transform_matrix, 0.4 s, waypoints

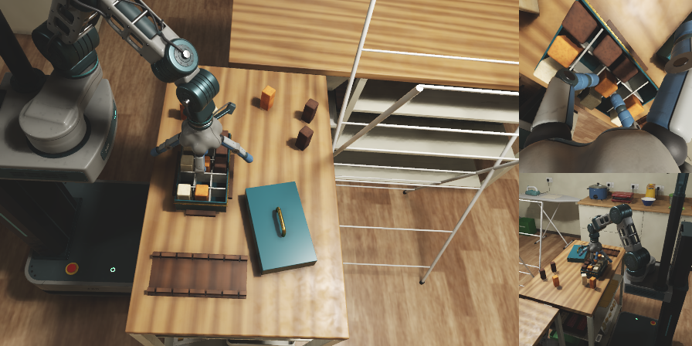R 430 -40 91, 2 -4 -100, -2 -100 4, 36, tips 0 -29 158, 123 0 139, 0 26 159, -125 0 137. Base. Camera 492 -594 1011, 9 49 -87, 100 0 10
matrix: 1.000 -0.025 0.018 0.430 -0.024 -0.999 -0.043 -0.040 0.019 0.043 -0.999 0.091; gripper: 0.036; thumb: 0.000 -0.029 0.158; index: 0.123 0.000 0.139; middle: 0.000 0.026 0.159; ring: -0.125 0.000 0.137
base: 0.000 0.000 0.000

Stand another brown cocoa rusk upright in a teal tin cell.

matrix: 0.986 0.163 0.026 0.492 0.164 -0.986 -0.034 -0.015 0.020 0.037 -0.999 0.128; gripper: 0.050; thumb: 0.000 -0.035 0.158; index: 0.124 0.000 0.138; middle: 0.000 0.034 0.158; ring: -0.124 0.000 0.138
